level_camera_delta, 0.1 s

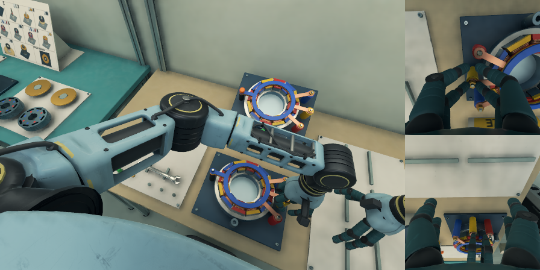R 379 543 98, -24 97 10, -38 0 -92, 112, tips 19 -66 132, 19 66 131, -19 66 131, -19 -66 131. L 243 558 134, -4 100 -8, -91 0 42, 7, tips 19 11 131, 19 -12 131, -19 -12 131, -19 13 131. Base. Camera 1530, 0 83 55, 100 0 0

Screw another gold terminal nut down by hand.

R500500500t500500500i500500500m500500500r500499500 L496500503500527500501t500500500i500500500m500507497r500492497 B500500500
